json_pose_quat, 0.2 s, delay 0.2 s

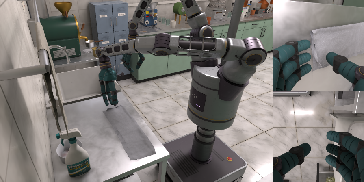R 417 -521 1015, -1 0 -100, 100 0 -1, 40, tips 0 -35 232, 37 33 234, 0 33 234, -37 33 235. L 704 -252 918, 1 47 -88, 0 88 47, 40, tips 0 35 232, 37 -33 234, 0 -33 235, -37 -33 235. Camera 1035 856 1695, -36 -78 -52, -91 42 0
{"right": {"position": [0.417, -0.521, 1.015], "rotation": [0.003, -0.706, -0.708, 0.001], "gripper": 0.040, "thumb": [0.000, -0.035, 0.232], "index": [0.037, 0.033, 0.234], "middle": [0.000, 0.033, 0.234], "ring": [-0.037, 0.033, 0.235]}, "left": {"position": [0.704, -0.252, 0.918], "rotation": [0.006, 0.000, 0.971, 0.240], "gripper": 0.040, "thumb": [0.000, 0.035, 0.232], "index": [0.037, -0.033, 0.234], "middle": [0.000, -0.033, 0.235], "ring": [-0.037, -0.033, 0.235]}}

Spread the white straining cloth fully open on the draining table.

{"right": {"position": [0.417, -0.520, 1.015], "gripper": 0.041, "thumb": [0.000, -0.036, 0.231], "middle": [0.000, 0.032, 0.234], "ring": [-0.037, 0.033, 0.234]}, "left": {"position": [0.703, -0.261, 0.957], "rotation": [0.002, 0.002, 0.985, 0.171], "thumb": [0.000, 0.036, 0.232], "middle": [0.000, -0.033, 0.234], "ring": [-0.037, -0.032, 0.235]}}
